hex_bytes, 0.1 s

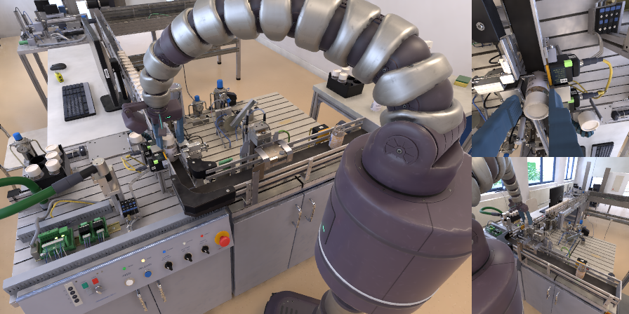R -270 616 811, -15 95 27, -89 -1 -45, 56. Camera 1604, 0 64 76, 100 1 0

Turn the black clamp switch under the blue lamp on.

7F88047ED800800800856
